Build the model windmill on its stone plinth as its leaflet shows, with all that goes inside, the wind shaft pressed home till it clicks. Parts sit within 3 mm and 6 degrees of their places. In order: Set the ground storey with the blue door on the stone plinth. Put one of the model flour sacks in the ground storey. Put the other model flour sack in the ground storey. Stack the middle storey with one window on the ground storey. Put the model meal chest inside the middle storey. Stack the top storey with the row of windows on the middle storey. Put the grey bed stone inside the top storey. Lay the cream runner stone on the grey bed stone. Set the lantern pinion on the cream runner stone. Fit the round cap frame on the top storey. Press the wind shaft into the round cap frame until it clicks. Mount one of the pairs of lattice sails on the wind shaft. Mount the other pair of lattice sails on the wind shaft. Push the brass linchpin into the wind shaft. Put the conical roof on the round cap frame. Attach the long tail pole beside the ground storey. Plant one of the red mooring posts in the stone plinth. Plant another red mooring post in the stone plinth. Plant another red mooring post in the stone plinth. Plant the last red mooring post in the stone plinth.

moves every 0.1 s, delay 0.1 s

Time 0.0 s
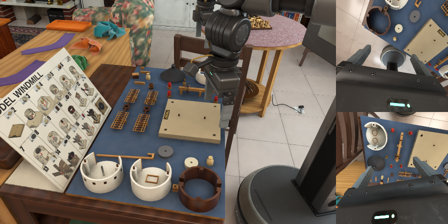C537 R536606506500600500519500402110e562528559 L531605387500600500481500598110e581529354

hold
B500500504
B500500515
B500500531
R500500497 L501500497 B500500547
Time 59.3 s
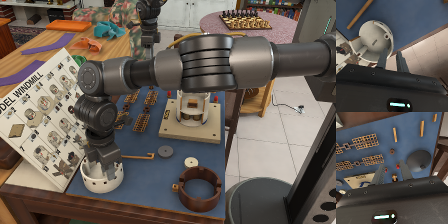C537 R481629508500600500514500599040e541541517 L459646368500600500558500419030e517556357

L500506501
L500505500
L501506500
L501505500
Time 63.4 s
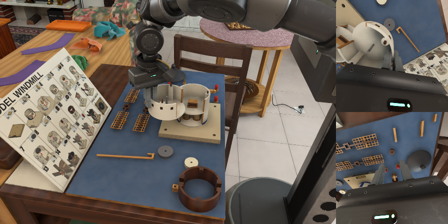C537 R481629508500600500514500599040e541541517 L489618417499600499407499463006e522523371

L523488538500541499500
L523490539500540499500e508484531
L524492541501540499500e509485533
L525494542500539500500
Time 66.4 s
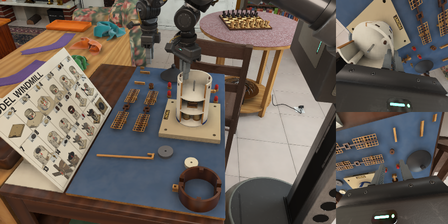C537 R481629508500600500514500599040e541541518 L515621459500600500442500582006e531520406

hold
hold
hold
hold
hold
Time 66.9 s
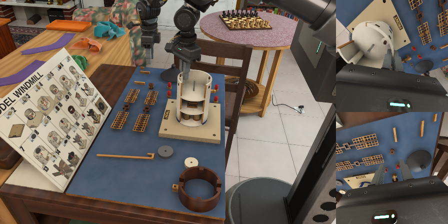C537 R481629508500600500514500599040e541541518 L515621459500600500442501582006e531520406

L500500500500500500540
L500500500500500500540
L500500500500500500540
L500500500500500500540
L501500500500500500540
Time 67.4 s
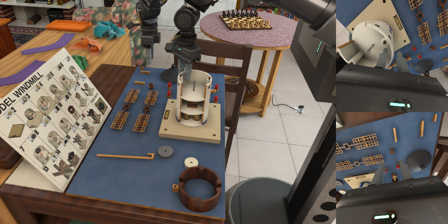C537 R481629508500600500514500599040e541541518 L515621459500600500442501582033e531520406

hold
hold
hold
hold
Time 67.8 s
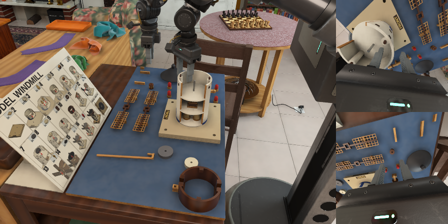C537 R481629508500600500514500599040e541541518 L515621459500600500442501582057e531520406

hold
L500497500
L500486500
L499475496
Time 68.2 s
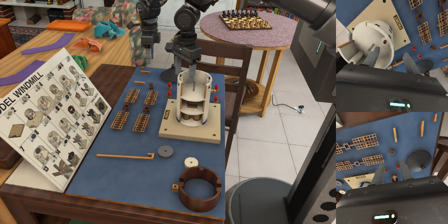C537 R481629508500600500514500599040e541541518 L515619460500600500442501582066e531519406

L495469480500498500500
L489471461500497500500
L484481445500495500500
L482493438500495500500
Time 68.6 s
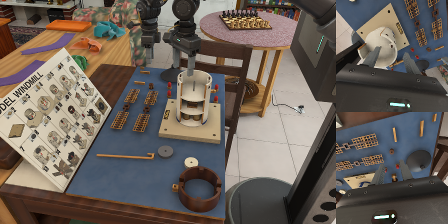C537 R481629508500600500514500599040e541541518 L511609447500600500439500579066e531511393

L482509436500494500500
L483521440500493500500
L485533445500493500500e485527453
L486541450500493500500e483539455
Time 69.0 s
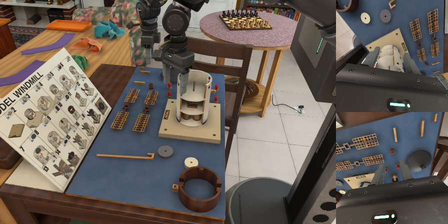C537 R481629508500600500514500599040e541541518 L505614425500600500433500574066e527512377

L488550456500493500500e483547462
L489554463500493500500e487544472
L493555474499494500500e489543484
L495550484499496501500e491544489
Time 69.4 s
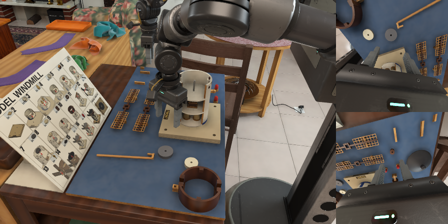C537 R481629508500600500514500599040e541541518 L499636408500600500426500567066e520533360

L498543491500497501500e493540493
L499534495500498501500
L500522498500498500500
L501514500500499500500
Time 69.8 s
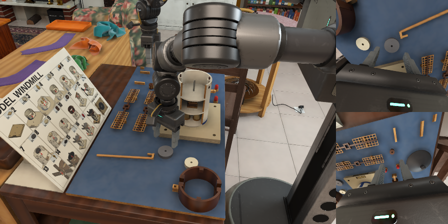C537 R481629508500600500514500599040e541541518 L499651405500600500424500564066e518545359

hold
hold
hold
hold
L500507500
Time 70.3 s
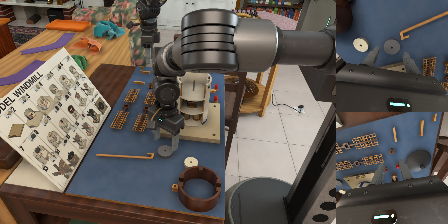C537 R481629508500600500514500599040e541541518 L499652405500600500423500564066e518546359

L500515500
L500522500
L500523500
L500518500
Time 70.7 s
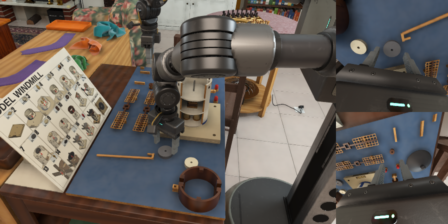C537 R481629508500600500514500599040e541541518 L499659405500600500423500564066e517552360

L500512500
hold
L501502500
hold
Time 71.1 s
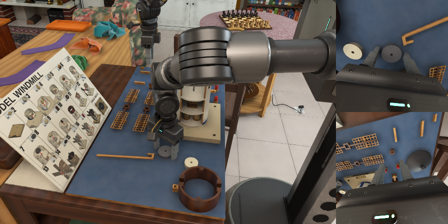C537 R481629508500600500514500599040e541541518 L498663405500600500423500564066e517554361

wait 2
L500500500500500500460
L500499500500500500460
L500500500500500500460
L500500500500500500460
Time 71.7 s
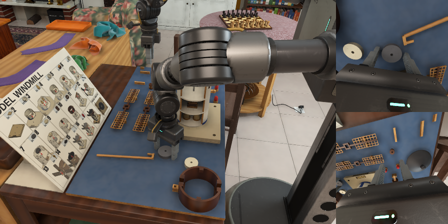C537 R481629508500600500514500599040e541541518 L498663405500600500423500564056e517554361

L500500500500500500460
L500500500500500500490
L501493500500500500490
L501481502500500500490
L503464507
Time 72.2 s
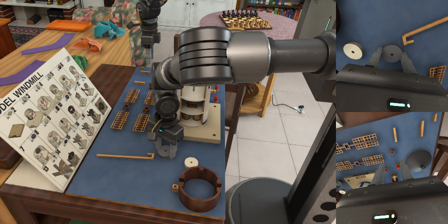C537 R481629508500600500514500599040e541541518 L499662405500600500423500564051e517554361

L507449514
L511440519
L513438522
L514437524500499500500
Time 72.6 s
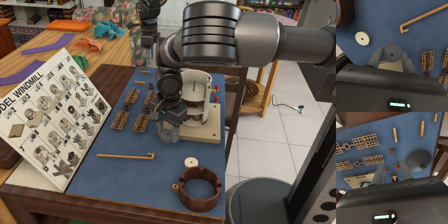C537 R481629508500600500514500599040e541541517 L502641411499600500423499564051e519537361

L514437524
L515439525e513456516
L516441529
L520450537500499499500
